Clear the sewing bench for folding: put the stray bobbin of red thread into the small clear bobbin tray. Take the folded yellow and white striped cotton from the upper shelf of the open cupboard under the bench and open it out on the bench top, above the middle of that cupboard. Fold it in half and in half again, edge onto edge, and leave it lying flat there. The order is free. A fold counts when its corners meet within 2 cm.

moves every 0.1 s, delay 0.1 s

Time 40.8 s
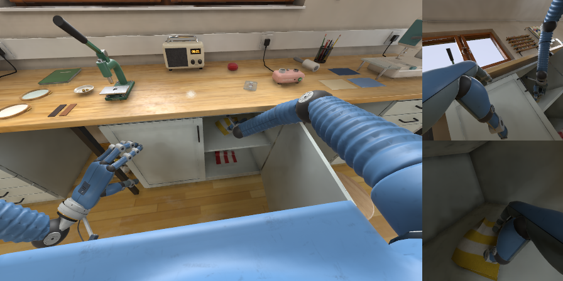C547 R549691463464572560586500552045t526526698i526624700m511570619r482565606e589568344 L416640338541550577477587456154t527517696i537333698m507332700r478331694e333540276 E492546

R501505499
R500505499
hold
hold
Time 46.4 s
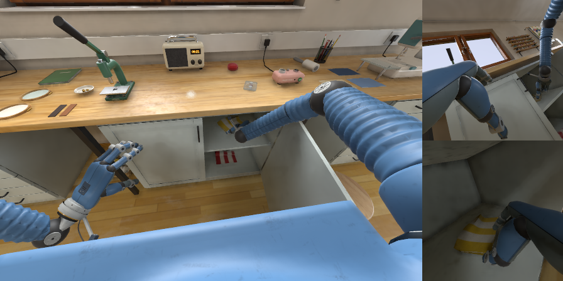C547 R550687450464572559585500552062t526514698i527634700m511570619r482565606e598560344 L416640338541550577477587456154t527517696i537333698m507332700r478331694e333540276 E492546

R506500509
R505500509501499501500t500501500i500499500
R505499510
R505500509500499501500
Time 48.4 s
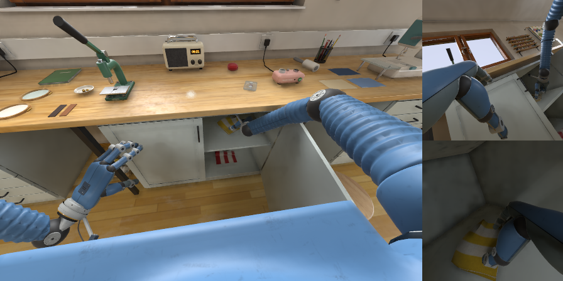C547 R557689466457570557582502558064t526513698i526636700m511570620r482565606e597566343 L416640338541550577477587456154t527517696i537333698m507332700r478331694e333540276 E492546

R502506502
R501507500
R501507499
R501506499
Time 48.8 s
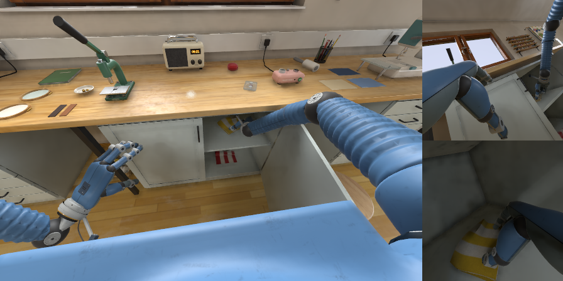C547 R557691468457570557581502558064t526513698i526636700m511570620r482565606e596569342 L416640338541550577477587456154t527517696i537333698m507332700r478331694e333540276 E492546

Rt500504500i500498500m500500499
R500504499t501512500i501491500m500500495r500500496
R500504499t501519499i501484499m500499495r500500495
Rt500515499i501486499m500499495r500500495
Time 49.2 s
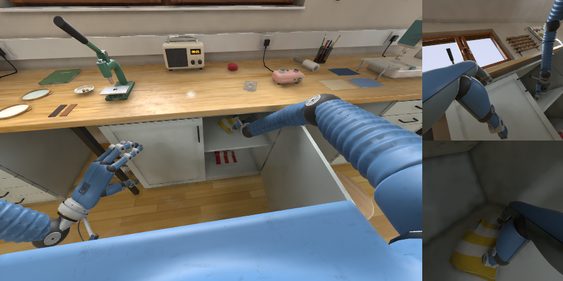C547 R558692468458570558581501558060t527516698i527634700m511570618r482565605e596570343 L416640338541550577477587456154t527517696i537333698m507332700r478331694e333541276 E492546

Rt499510499i500491499m500500495r500500495
Rt498505500i499494500m500500495r500500495
Rt498503500i499496500m501500495r500501496
Rm501500495r500501496
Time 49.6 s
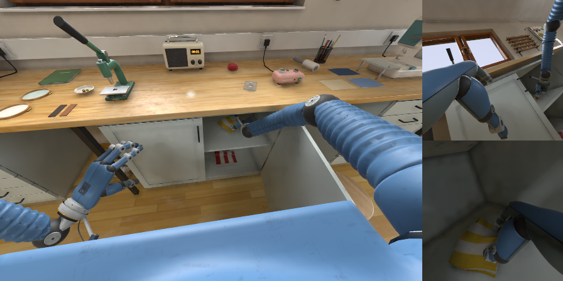C547 R558692468458570558581501558042t529529698i528624700m511569611r482565598e596570342 L416640338541550577477587456154t527517696i537333698m507332700r478331694e333540276 E492546

Rt498503500i499496500m500501497r500502497
Rm500501500r500501500
Rt498508499i499491499m500501504r500500503
Rt499519497i501480497m500500503
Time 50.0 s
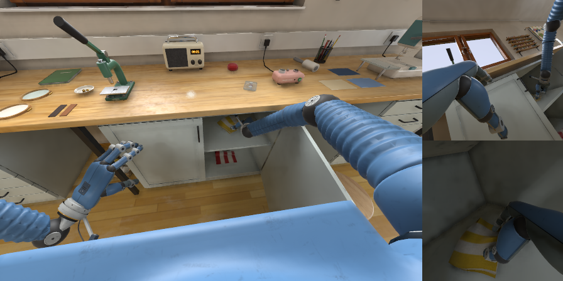C547 R558692468458570558581501558042t529529698i528624700m511570607r482567594e596570343 L416640338541550577477587456154t527517696i537333698m507332700r478331694e333540276 E492546

Rt500530494i503469494m500500499r499500500
Rt501530493i504469493m500500496r500501496
Rt500523494i503476494m500500495
Rt500514497i502485497m500501496r500501496
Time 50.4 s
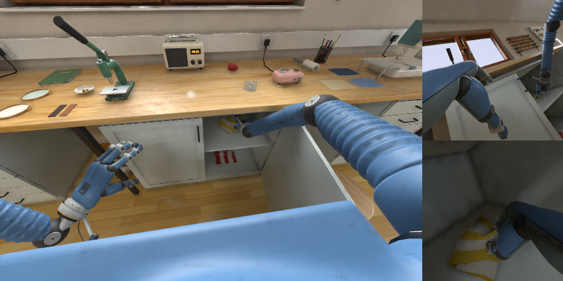C547 R558693468458570558581501558002t530556693i530597695m511570607r481567595e595571342 L416640338541550577477587456154t527517696i537333698m507332700r478331694e333540276 E492546

Rt499506500i501493500m500501497r500502497
Rt498500501i500499501m500501497r500502497
Rt497497503i499502502m500501498
Rt497495503i499504502
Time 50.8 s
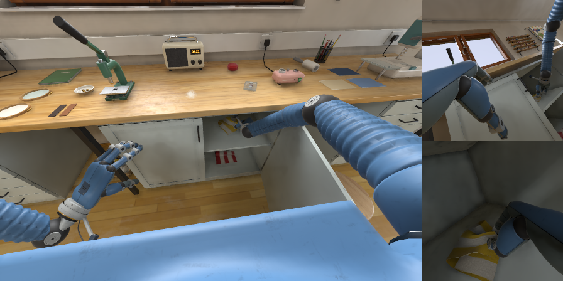C547 R557693468457570558581502558000t530563693i531591696m511571602r481569590e596571342 L416640338541550577477587456154t527517696i537333698m507332700r478331694e333540276 E492546

Rt497493503i499505502
Rr500499501
Rt497494502i499504502m500499503r500498503
Rt497493502m500499505r500498504
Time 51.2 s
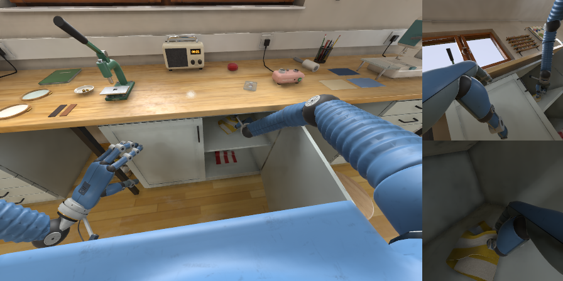C547 R558693468457570558581502558000t529560695i530594698m511572601r482569590e596570342 L416640338541550577477587456154t527517696i537333698m507332700r478331694e333540276 E492546

Ri499504501m500499506r500498505
Ri499503501m500499506r500499505
Rm499499506r500499505
Rm499500505r500499505
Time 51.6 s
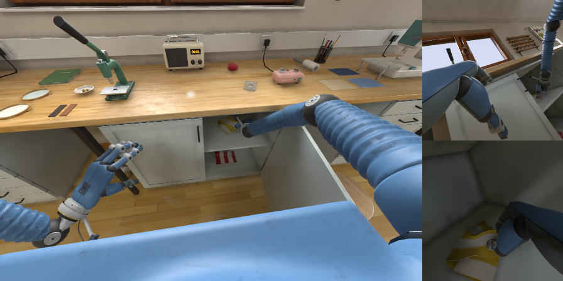C547 R558693468457570558581502558000t529558696i529596699m511570608r482566596e596570342 L416640338541550577477587456154t527517696i537333698m507332700r478331694e333540276 E492546

Rm500500504r500499504
Rm500500504r500499503
Rt499504500i501495499m500500502r500500501
Rt499514496i502485495m500500498r500501498
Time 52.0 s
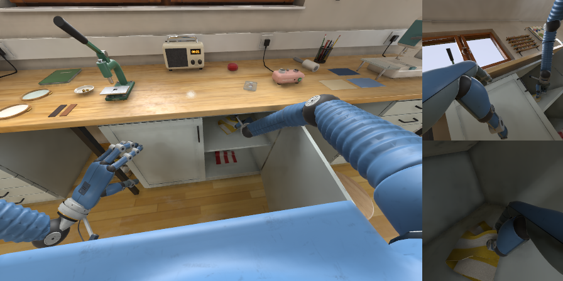C547 R558692468457570558581502558000t529558696i529595699m511570614r482565601e596570342 L416640338541550577477587456154t527517696i537333698m507332700r478331694e333540276 E492546

Rt501525491i504474490m500500495r500500495
Rt500524491i504477491m500500495r500501496
Rm500500495r500501496
Rm500500495r500501496
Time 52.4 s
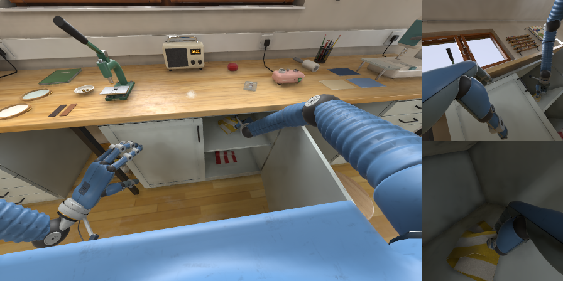C547 R557693468457570557581502558000t530562696i530589697m511570610r482566597e596570342 L416640338541550577477587456154t527517696i537333698m507332700r478331694e333540276 E492546

Rt500523491i504478491m500500495r500501496
Ri504477491m500501496r500501496
Rm500501497r500501497
Rt500524491m500502497r500502498
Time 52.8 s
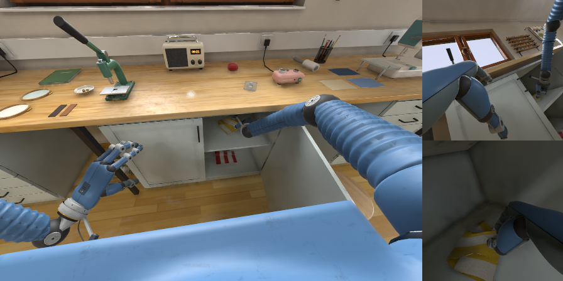C547 R557693468457570557581502558000t530563696i530589697m511570604r482567592e596570342 L416640338541550577477587456154t527517696i537333698m507332700r478331694e333540276 E492546

hold
R501500497
R501498494i504477491
R501496489
R502493485
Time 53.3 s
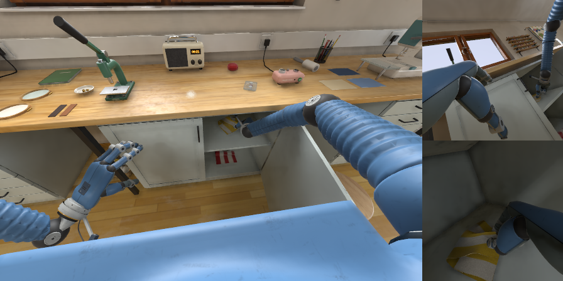C547 R557693467457570557581502558000t530563696i530589698m511572601r482569590e596570342 L416640338541550577477587456154t527517696i537333698m507332700r478331694e333540276 E492546

R501491479t500525491i504476491
R500489474
R497489468
R495489465t500527490i504475490
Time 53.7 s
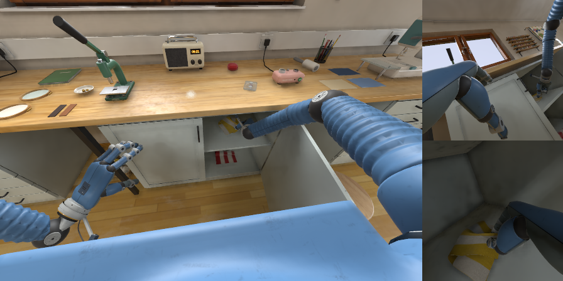C547 R557691461458570558582502558000t530562696i530589698m511572601r482569590e600566342 L416640338541550577477587456154t527517696i537333698m507332700r478331694e333540276 E492546

R495491466e516491497
R495493471
R497494480i505474489
hold
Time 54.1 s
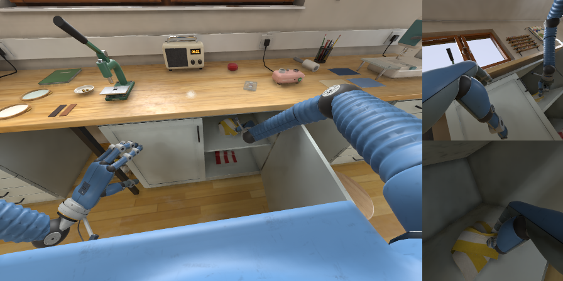C547 R556688451458570558582501558000t530563697i530589698m511572601r482569590e605561341 L416640338541550577477587456154t527517696i537333698m507332700r478331694e333540276 E492546

hold
hold
hold
hold
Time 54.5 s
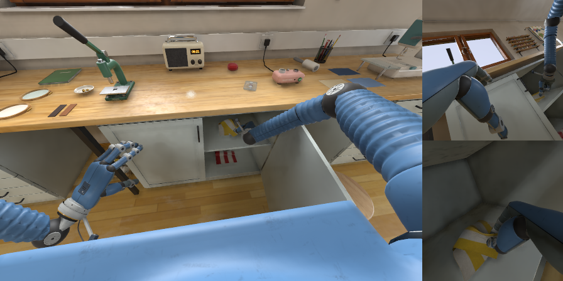C547 R555687449458570558581502558000t530563697i531589699m511572601r482569590e607561341 L416640338541550577477587456154t527517696i537333698m507332700r478331694e333540276 E492546

R499500490499498498500
R496501479499496495500
R492500463497493490500
R488496453495491487500
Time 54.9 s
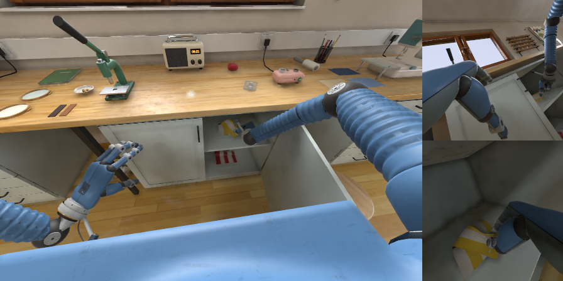C547 R555688446458571556580501559000t530563697i531589699m511572601r482569590e607560341 L416640338541550577477587456154t527517696i537333698m507332700r478331694e333540276 E492546

R485489447493490485500
R483482445491491484500
R481475446489493485500
R479471447487496485500e477454506
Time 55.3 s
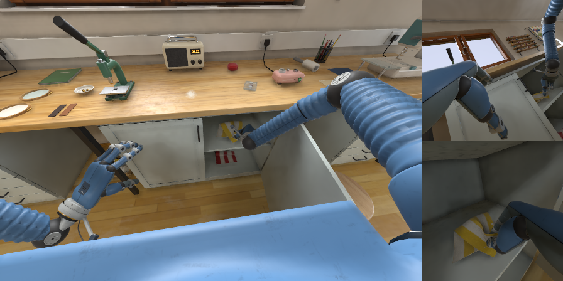C547 R551686430464580548574493567000t530563697i531589699m511572601r482569590e606551342 L416640338541550577477587456154t527517696i537333698m507332700r478331694e333540276 E492546

R478468448486500486500
R478467448487503487500
R478469447489507488500
R479472445492509488500
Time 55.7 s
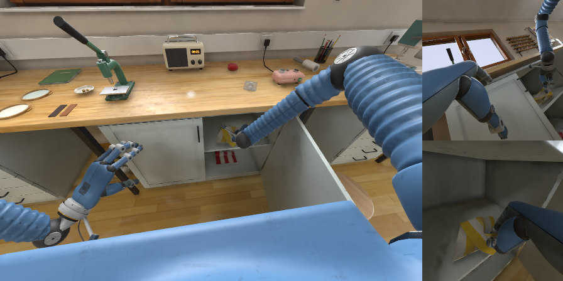C547 R545677414476590537572491569000t531563697i531589699m511572601r482569590e599536344 L416640338541550577477587456154t527517696i537333698m507332700r478331694e333541276 E492546

R481476442497510488500
R484479438502509489500
R489482436507506490500
R493483435511502491500e456514504
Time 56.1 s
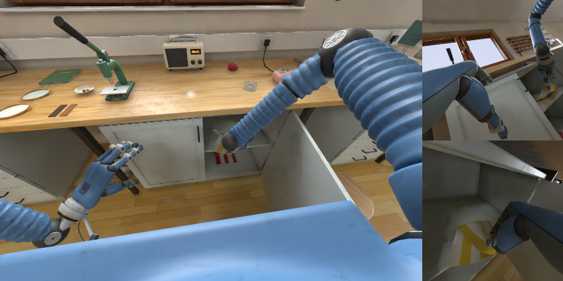C547 R539669396491594534577485562000t531563697i531589699m511572601r482569590e586529346 L416640338541550577477587456154t527517696i537333698m507332700r478331694e334541276 E492546

R499484434514497493500
R503483436516493495500
R505484445515491498500e461516500
R505485457513491499500e458509498
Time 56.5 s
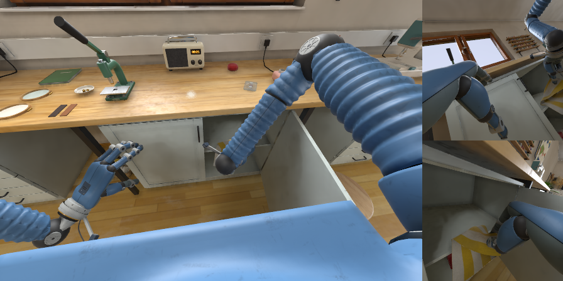C547 R538664376499588547575470559000t531563697i531589699m511572601r482569590e573533347 L416640338541550577477587456154t527517696i537333698m507332700r478331694e334541276 E492546

R503490474508494500500e466503497
hold
R501497495
hold
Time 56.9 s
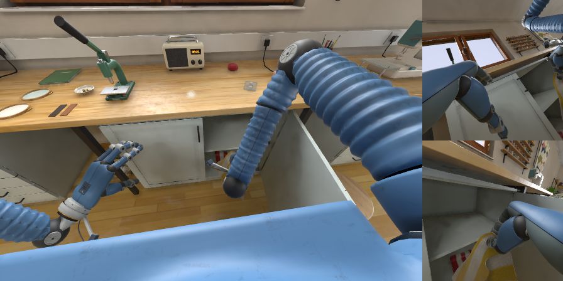C547 R539660366495582557570462561000t530563697i531589699m511572601r482569590e563535347 L416640338541550577477587456154t527517696i537333698m507332700r478331694e334540276 E492546

hold
hold
hold
hold
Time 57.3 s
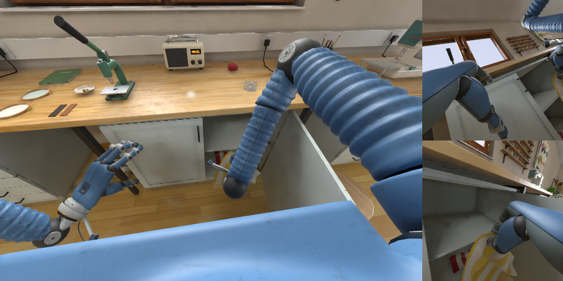C547 R539659366495582557570462561000t530563697i531589699m511572601r482569590e562534347 L416640338541550577477587456154t527517696i537333698m507332700r478331694e334540276 E492546

hold
hold
hold
hold
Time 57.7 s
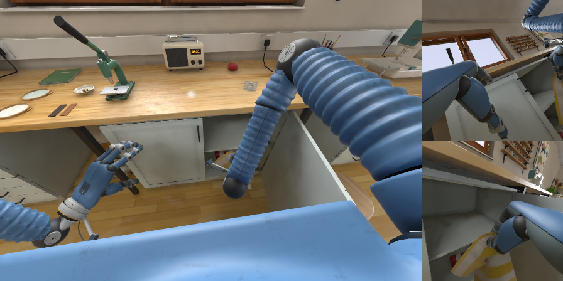C547 R539659366495582557570462561000t530563697i531589699m511572601r482569590e562534347 L416640338541550577477587456154t527517696i537333698m507332700r478331694e334540276 E492546

hold
hold
hold
hold
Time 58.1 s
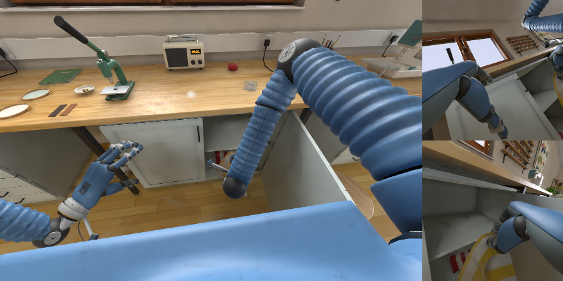C547 R539659366495582557570462561000t530563697i531589699m511572601r482569590e562534347 L416640338541550577477587456154t527517696i537333698m507332700r478331694e334540276 E492546

hold
hold
hold
hold
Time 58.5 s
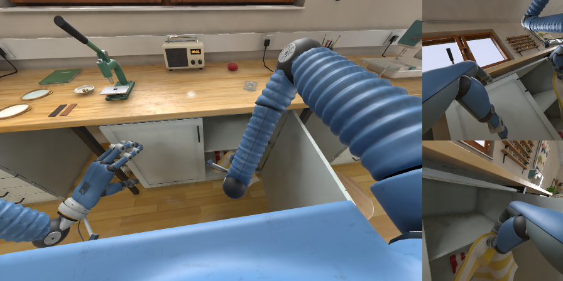C547 R539659366495582557570462561000t530563697i531589699m511572601r482569590e562534347 L416640338541550577477587456154t527517696i537333698m507332700r478331694e334540276 E492546

hold
hold
hold
hold
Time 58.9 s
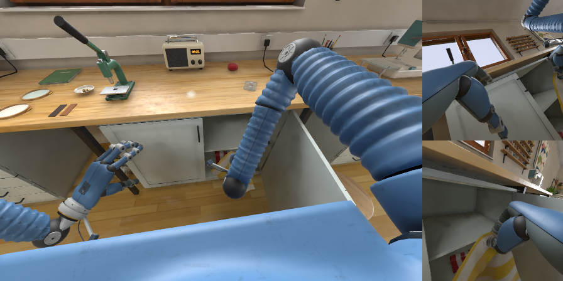C547 R539659366495582557570462561000t530563697i531589699m511572601r482569590e562534347 L416640338541550577477587456154t527517696i537333698m507332700r478331694e334540276 E492546

hold
hold
hold
hold
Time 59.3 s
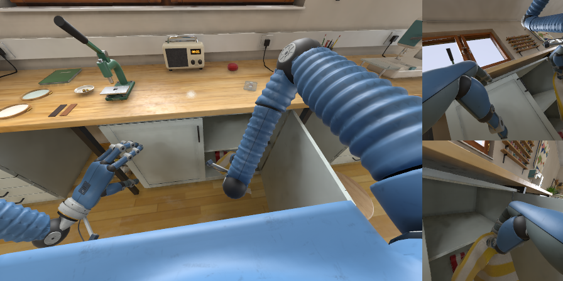C547 R539659366495582557570462561000t530563697i531589699m511572601r482569590e562534347 L416640338541550577477587456154t527517696i537333698m507332700r478331694e334540276 E492546

hold
hold
hold
hold
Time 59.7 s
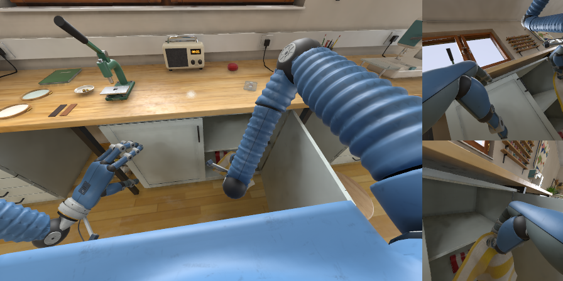C547 R539659366495582557570462561000t530563697i531589699m511572601r482569590e562534347 L416640338541550577477587456154t527517696i537333698m507332700r478331694e334540276 E492546

hold
hold
hold
hold
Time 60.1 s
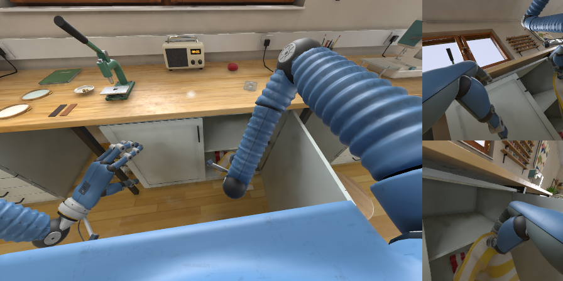C547 R539659366495582557570462561000t530563697i531589699m511572601r482569590e562534347 L416640338541550577477587456154t527517696i537333698m507332700r478331694e334540276 E492546

hold
hold
hold
hold
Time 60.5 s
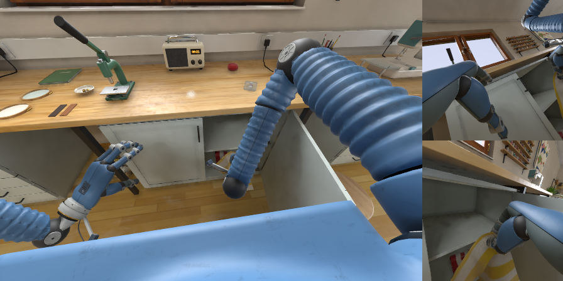C547 R539659366495582557570462561000t530563697i531589699m511572601r482569590e562534347 L416640338541550577477587456154t527517696i537333698m507332700r478331694e334540276 E492546

hold
hold
hold
hold
